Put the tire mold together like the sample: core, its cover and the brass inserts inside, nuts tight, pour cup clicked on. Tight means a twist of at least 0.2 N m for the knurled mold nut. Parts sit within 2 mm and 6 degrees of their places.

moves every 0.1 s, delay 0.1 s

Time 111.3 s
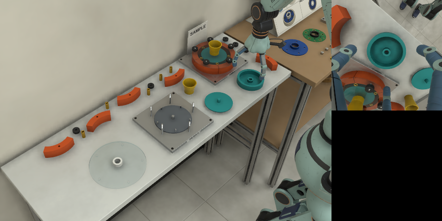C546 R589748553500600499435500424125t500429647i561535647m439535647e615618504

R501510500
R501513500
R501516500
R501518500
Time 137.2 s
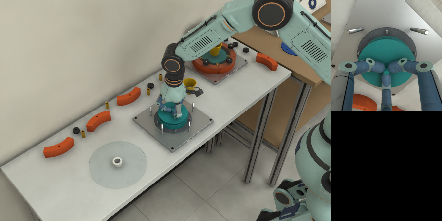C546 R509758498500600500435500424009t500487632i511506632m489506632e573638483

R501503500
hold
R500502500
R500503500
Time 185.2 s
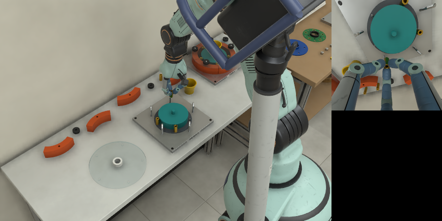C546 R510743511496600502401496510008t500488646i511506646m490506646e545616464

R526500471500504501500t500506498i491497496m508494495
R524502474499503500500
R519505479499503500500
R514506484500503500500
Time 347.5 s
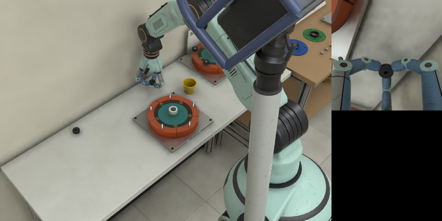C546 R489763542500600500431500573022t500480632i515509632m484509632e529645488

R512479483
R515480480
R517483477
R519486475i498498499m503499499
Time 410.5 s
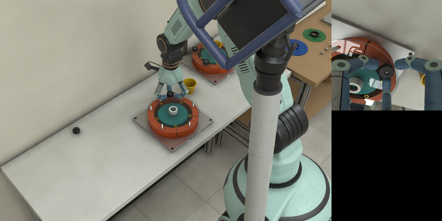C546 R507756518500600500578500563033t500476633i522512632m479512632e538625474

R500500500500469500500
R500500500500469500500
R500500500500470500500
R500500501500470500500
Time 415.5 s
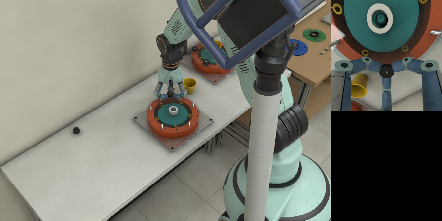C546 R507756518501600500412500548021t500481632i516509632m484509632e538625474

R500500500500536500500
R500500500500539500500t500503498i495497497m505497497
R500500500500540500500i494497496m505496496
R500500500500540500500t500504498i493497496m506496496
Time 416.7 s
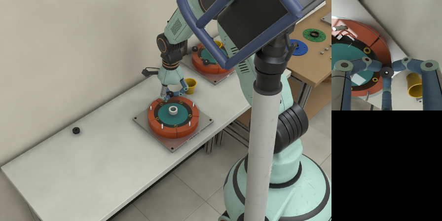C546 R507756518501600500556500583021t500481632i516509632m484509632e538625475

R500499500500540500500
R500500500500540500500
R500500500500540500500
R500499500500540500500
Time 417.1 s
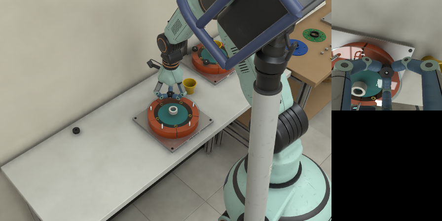C546 R507756518500600499593500537021t500481632i516509632m484509632e538626475

R500499500500539500500
R500500500500539499500
R500500500500540499500
R500499500501531500500
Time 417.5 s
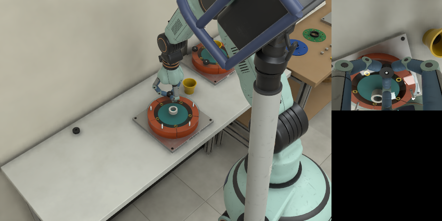C546 R507756518500600499598500478021t500481632i516509632m484509632e538626475

R501499500501514500500
R500500500500503500500
hold
hold
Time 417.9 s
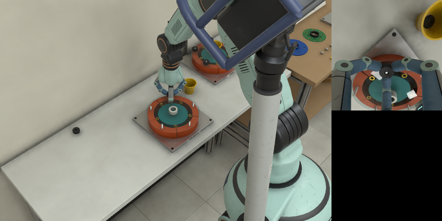C546 R507756518500600500588500452021t500481632i516509632m484509632e538625475

R500500500t500502499i497498499m503498499
Rt500500501i499500500m501500500
Rt500498500i502501500m498501500
Rt500496500i504502500m496502500
Rt500496499
Rt500497500
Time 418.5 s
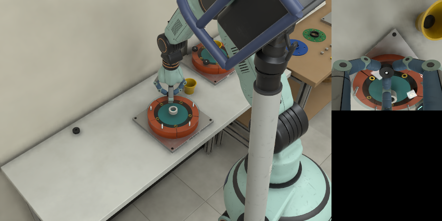C546 R507756518500600500588500452027t500478632i519510632m482511632e538625475

Rt500498500i502501500m498501500
Ri501501500
Ri501501500
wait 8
R500500500500493500500
R500500500500481500500
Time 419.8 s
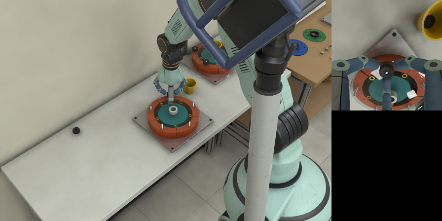C546 R507756518500600500588500452032t500476632i521512632m479512632e538625475

R500500500500472500500
R500500500500469500500
R500500500500469500500
R500500500500469500500
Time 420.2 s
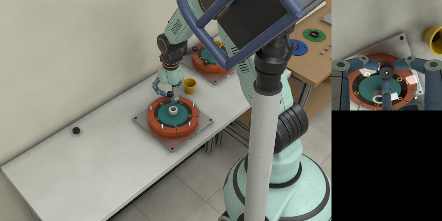C546 R507756518500600500599500487032t500476632i521512632m479512632e538625475

R500500500500470500500
R500500500500470500500
R500500500500469500500
R500500500500469500500
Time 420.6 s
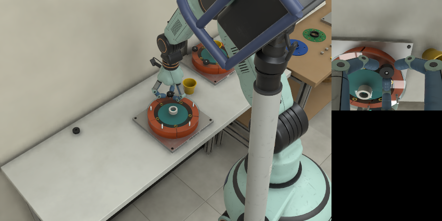C546 R507757518500600500595500532032t500476632i521512632m479512632e538625475

R500500500500469500500
R500500500500469500500
R500500500499470500500
R500500500499469500500
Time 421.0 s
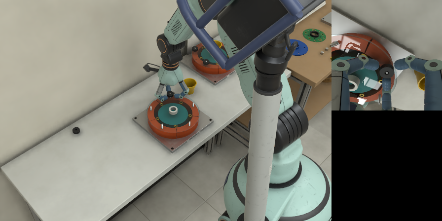C546 R507757518500600500570500572032t500476632i521512632m479512632e538625474

R500500500500470500500
R500500500500470500500
R500500500500469500500
R500500501500469500500
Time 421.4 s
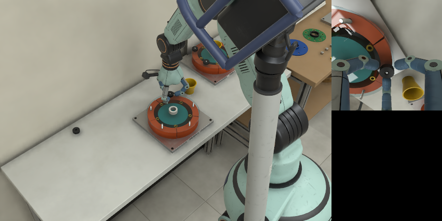C546 R507756518500600500530500595032t500476632i521512632m479512632e538626475

R500500500500469500500
R500500500500470500500
R500500500500470500500
R500500500500469500500
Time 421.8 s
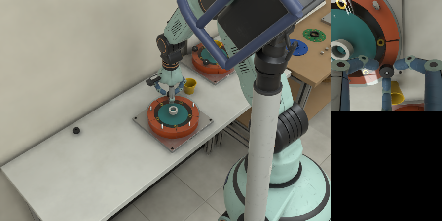C546 R507757518500600500484500599032t500476632i521512632m479512632e538625475

R500500500499469500500
R500500500499470500500
R500500500500470500500
R500500499500469500500
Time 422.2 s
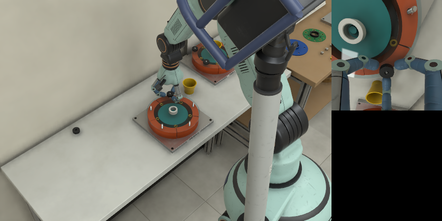C546 R507756518500600499442501581032t500476632i521512632m479512632e538626475

R500500499500469500500
R500500500500476500500
R500500501500489500500
hold
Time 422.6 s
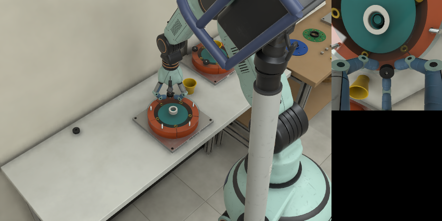C546 R507756518501600500413501550032t500476632i521512632m479512632e538625474

R500500500500500500500
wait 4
Rt500505500i496498500m504498500
hold
Ri496498500
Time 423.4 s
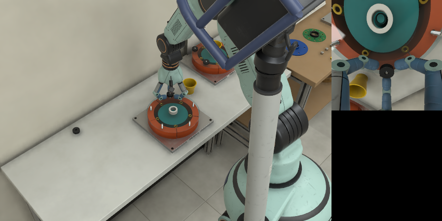C546 R507756518501600500412501548031t500477632i521512632m480512632e538625475

Rt500503500i496498500m504498500
Rt500498500i496498500m504498500
Rt500499500i499500500m501500500
Rt500501499i497498498m503498498
Rt500504498i494497496m505497496
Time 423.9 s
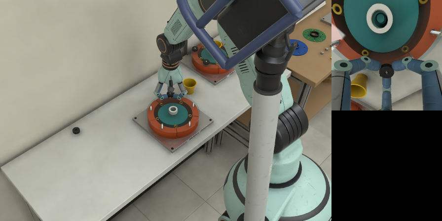C546 R507756518501600500412501548023t500480632i516509633m484509632e538625475

Rt500505497i493496495m507496495
Rt500504498
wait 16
R500500500500509500500
R500500500500525500500
R500499500500536500500
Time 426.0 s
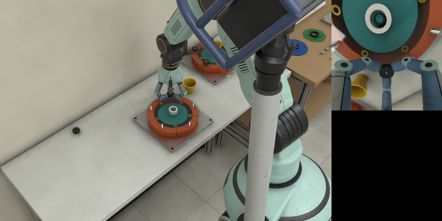C546 R507757518501600500415501552021t500481631i516509632m484509632e538626475

R500499500500539500500
R500500500500540500500
R500500500500539500500
R500500500501540500500
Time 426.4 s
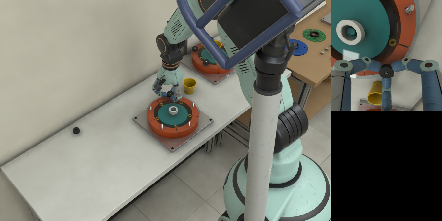C546 R507757518501600499456501590021t500481631i516509632m484509632e538626475

R500500500501540500500
R500499500500539500500
R501499500500540500500
R500500500500540500500
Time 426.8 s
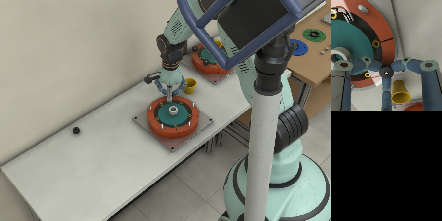C546 R507757518500600500514500599021t500481631i516509632m484509632e538626475

R500500500500539500500
R500500500500539500500
R500500500500540500500
R500499500500540500500
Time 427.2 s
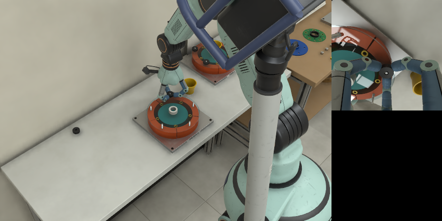C546 R507757518500600499567500574021t500481631i516509632m484509632e538626475

R500499500500539500500
R500500500501540500500
R500500500501539500500
R500499500500540500500
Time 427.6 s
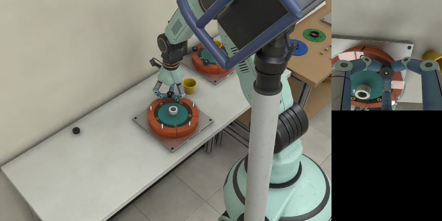C546 R507757518500600500597500523021t500481631i516509632m484509632e538626475

R500500500500540500500
R500500500500539500500
R500499500500531500500
R500500500500515500500
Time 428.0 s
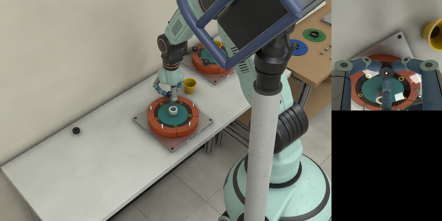C546 R507757518500600500594500465021t500481631i516509632m484509632e538625475

R500500500500504500500
hold
hold
R500500500t500502499i497499498m503498498
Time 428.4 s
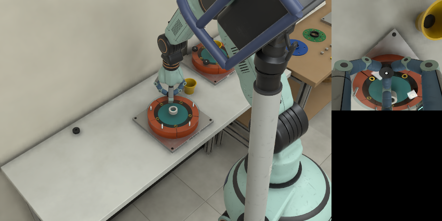C546 R507757518500600500588500452021t500481631i516509632m484509632e538625475

Rt500499500i499500500m501500500
Rt500498500i502501500m498501500
Rt500496500i504502500m496502500
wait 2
Ri502501500m498501500
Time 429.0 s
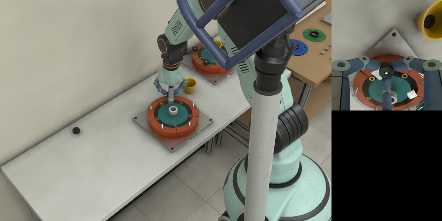C546 R507757518500600500588500452029t500477632i520511632m481511632e538625475

Rt500499501i501501501m498501501
hold
hold
hold
Ri500501500
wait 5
R500500500500493500500
R500500500500481500500
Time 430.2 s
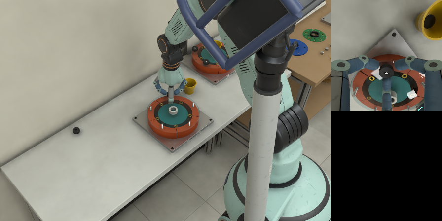C546 R507757518500600500588500453033t500476633i521512633m479512633e538625475

R500500500500472500500
R500500500500470500500
R500500500500470500500
R500500500500469500500
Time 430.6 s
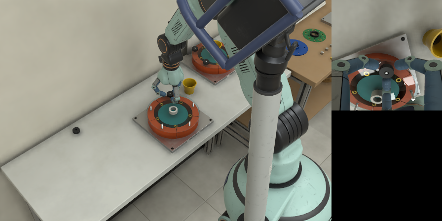C546 R507757518500600500600500492033t500476633i521512633m479512633e538625475

R500500500500469500500
R500500500500469500500
R499500500500469500500
R499500500500470500500
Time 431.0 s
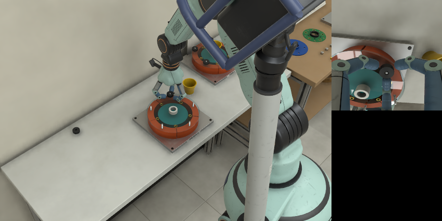C546 R507757518500600500593500538033t500476633i521512633m479512633e538625475

R500500500499470500500
R501500500499469500500
R501500501500469500500
R500500500500469500500
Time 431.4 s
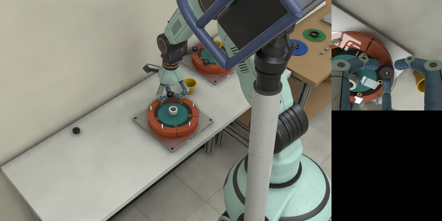C546 R507757518500600499566501575033t500476633i521512633m479512633e538626475

R500500500500469500500
R500500500500469500500
R500500500500470500500
R500500500500470500500
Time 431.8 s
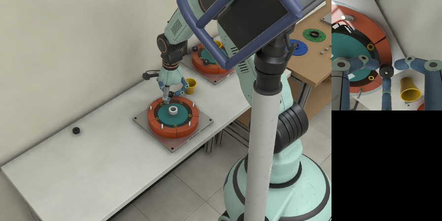C546 R507757518500600499525500597033t500476633i521512633m479512633e538626475

R500500500500469500500
R500500499499469500500
R500500499499469500500
R500500500500469500500
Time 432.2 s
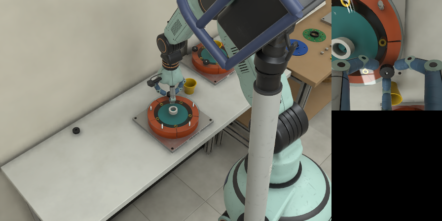C546 R507757518501600499479501598033t500476633i521512633m479512633e538626475

R500500501500469500500
R499500500500469500500
R500500500500470500500
R500500500500470500500
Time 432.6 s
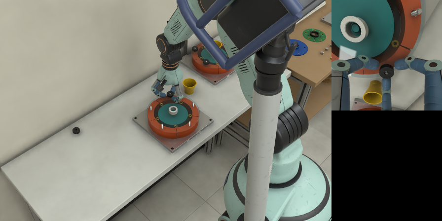C546 R507757518501600499437501578033t500476633i521512633m479512633e538626475

R500500500500470500500
R500500500500476500500
R500500500500488500500
hold
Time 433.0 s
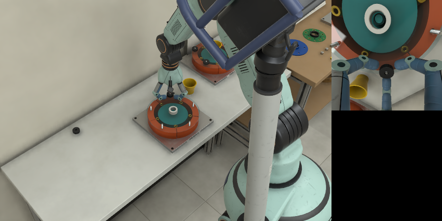C546 R507757518501600500413501548033t500476633i521512633m479512633e538626475

hold
R501500501
hold
R500500500
hold
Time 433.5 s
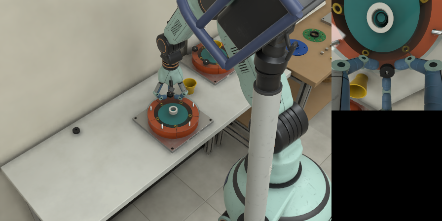C546 R507757518501600500412501548033t500476633i521512633m479512633e538626475

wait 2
Rt500505500i496497500m504498500
hold
Ri496497500m504498500
Rt500503500i495497500m504497500
Rt500499500i499500500m504497500
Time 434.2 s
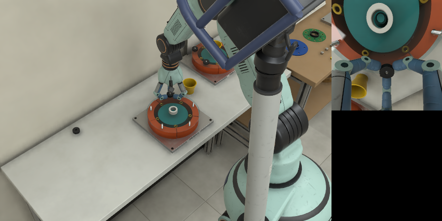C546 R507757518501600500412501548024t500480633i517510633m483510633e538626475

Rm501500500
Rt500501499i496498498m503499498
Rt500504498i494496496m505497496
Rt500502499i496498498m503498498
Ri495498497m503498497
Rt500502498i495497497m504498497
Rt500503498
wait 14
R501500500500509500500
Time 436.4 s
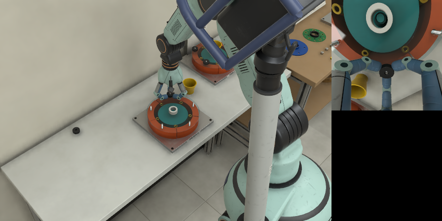C546 R507757518501600500412501548021t500481632i516509633m484509632e538626475

R501500500500525500500
R500500500500536500500
R500500500500540500500i493497496m505496497
R500500500500539500500t500503498
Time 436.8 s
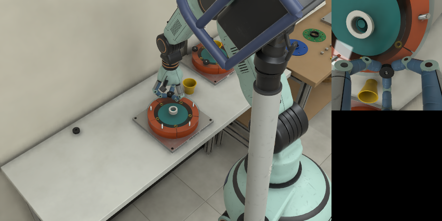C546 R507757518501600499438501578021t500481632i517509632m484509632e538626475

R500500500500539500500t500504498i492497496m506496496
R500500500500540500500
R500500500500540500500
R500500500500540500500
